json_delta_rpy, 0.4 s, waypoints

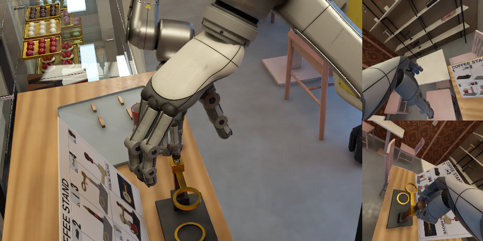R 473 -246 203, 0 0 -100, 77 64 0, 22, tips 15 32 134, 26 70 135, 7 70 135, -12 47 60. L 663 93 506, 0 0 -100, -100 0 0, 104, tips 9 10 133, 25 -112 135, 7 -113 135, -11 -113 131. Base. Camera 921 519 899, -42 -69 -58, -83 56 -7

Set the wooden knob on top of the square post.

{"right": {"position": {"x": 1.0, "y": -0.1, "z": -8.7}, "grip": 0.07, "thumb": {"thumb_x": -1.0, "thumb_y": 14.0, "thumb_z": -4.0}, "index": {"index_x": -1.0, "index_y": -6.0, "index_z": -0.9}, "middle": {"middle_x": 0.0, "middle_y": -7.0, "middle_z": -3.0}, "ring": {"ring_x": 0.0, "ring_y": 0.1, "ring_z": 0.0}}, "left": {"position": {"x": 0.7, "y": 0.9, "z": -0.3}, "rotation": {"roll": -0.1, "pitch": -0.1, "yaw": 0.0}}, "base": {"forward": 0.2, "left": 0.4, "turn_left": 0.0}}
